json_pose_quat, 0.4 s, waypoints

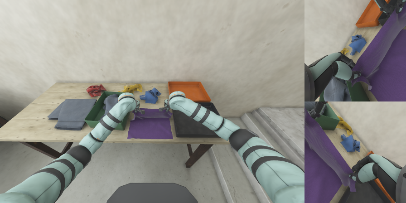R 551 -95 922, 0 0 -100, 99 11 0, 0, tips 13 34 103, 18 44 105, 3 45 104. L 547 102 920, 2 9 -100, -99 17 -1, 0, tips 12 -36 104, 17 -45 105, 3 -45 105. Base. Head 0 40. Camera 116 0 1428, 71 0 -70, 0 -100 0
{"right": {"position": [0.551, -0.095, 0.922], "rotation": [0.000, -0.666, -0.746, 0.001], "gripper": 0.000, "thumb": [0.013, 0.034, 0.103], "index": [0.018, 0.044, 0.105], "middle": [0.003, 0.045, 0.104]}, "left": {"position": [0.547, 0.102, 0.920], "rotation": [0.036, -0.644, 0.764, 0.027], "gripper": 0.000, "thumb": [0.012, -0.036, 0.104], "index": [0.017, -0.045, 0.105], "middle": [0.003, -0.045, 0.105]}, "base": [0.000, 0.000, 0.000], "head": [0.000, 0.699]}

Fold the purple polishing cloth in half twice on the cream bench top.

{"right": {"position": [0.549, -0.095, 0.921], "rotation": [0.000, -0.667, -0.745, -0.003], "thumb": [0.013, 0.039, 0.102], "index": [0.017, 0.041, 0.103], "middle": [0.003, 0.044, 0.104]}, "left": {"position": [0.545, 0.102, 0.918], "rotation": [0.035, -0.644, 0.764, 0.025], "thumb": [0.014, -0.042, 0.102], "index": [0.017, -0.041, 0.103], "middle": [0.003, -0.043, 0.104]}}
